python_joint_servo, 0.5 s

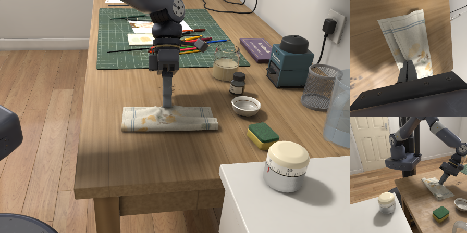R joints -70 62 60 -28 76 41, 334 452 785, 34 -40 -85, 55 -65 52, 1. Torso joints 429. Camera 780 -169 1229, -47 70 -53, 81 58 5
arm.servo_j([-1.218, 1.080, 1.056, -0.487, 1.328, 0.711])
arm.gripper.move(0.001)
torso.move(0.429)

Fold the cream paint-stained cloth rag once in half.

arm.servo_j([-1.278, 1.160, 0.945, -0.549, 1.455, 0.759])
arm.gripper.move(0.000)
